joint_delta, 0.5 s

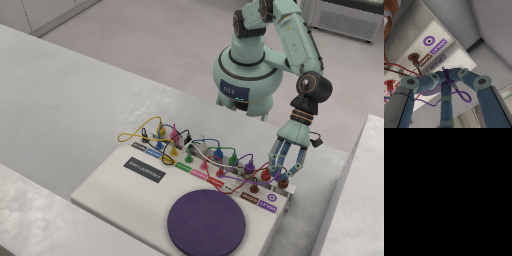R joints -38 42 61 -44 45 45, 663 383 222, 69 -2 -73, 70 29 65, 10, tips 0 -14 147, 13 4 147, -12 3 149. Torso joints 298. Base. Camera 1347 487 1027, -62 -35 -70, -49 87 1

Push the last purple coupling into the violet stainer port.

R503492578396419619490t500500500i491500496m509499497
